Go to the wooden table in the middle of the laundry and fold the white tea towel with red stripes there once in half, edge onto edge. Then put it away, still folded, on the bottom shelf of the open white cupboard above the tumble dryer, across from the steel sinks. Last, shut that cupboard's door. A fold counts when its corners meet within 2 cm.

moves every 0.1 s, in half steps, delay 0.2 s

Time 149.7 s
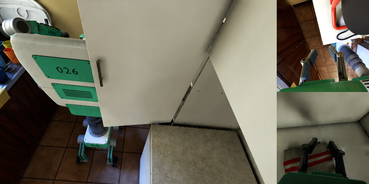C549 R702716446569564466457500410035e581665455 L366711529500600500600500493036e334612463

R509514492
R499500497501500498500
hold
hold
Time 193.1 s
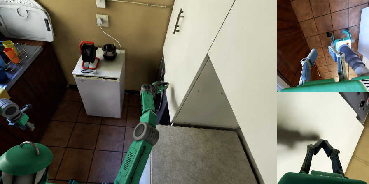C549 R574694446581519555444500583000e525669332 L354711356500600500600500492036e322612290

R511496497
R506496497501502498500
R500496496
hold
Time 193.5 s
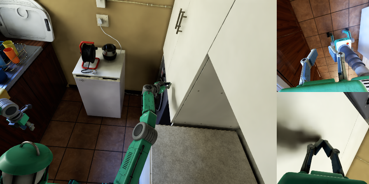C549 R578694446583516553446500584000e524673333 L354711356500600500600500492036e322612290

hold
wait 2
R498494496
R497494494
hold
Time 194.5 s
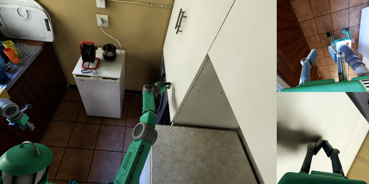C549 R579694446583516553447500585000e523673333 L354711356500600500600500492036e322612290

R436492452e517444470
R424494443500500500540e515446469
R418496442
R419496440500500500518
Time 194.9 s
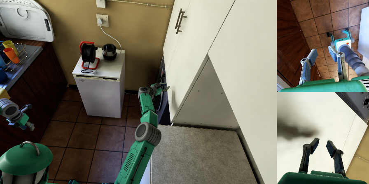C549 R569694439583516553446499584034e526664329 L354711356500600500600500492036e322612290

R417496439500502500500
R418496442500502500513
R431496451
R449496464e494486494
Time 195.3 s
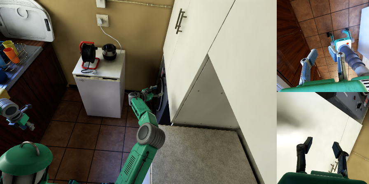C549 R553694427583515553446499584065e527653322 L354711356500600500600500492036e322612291

R472496480
hold
R499498497
hold
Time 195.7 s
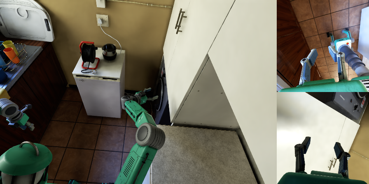C549 R544694420583515553446500584070e526648320 L354711356500600500600500492036e322612291

hold
hold
hold
R500496500
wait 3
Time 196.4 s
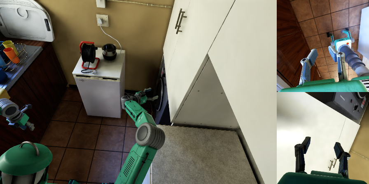C549 R544694421583516553447500585070e526648320 L354711356500600500600500492036e322612291

hold
hold
hold
hold
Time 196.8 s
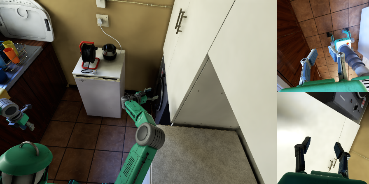C549 R544694421583516553447500585070e526648320 L354711356500600500600500492036e322612291

hold
hold
hold
hold
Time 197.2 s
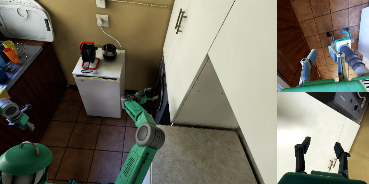C549 R544694421583516553447500584070e526648320 L354711356500600500600500492036e322612291

done
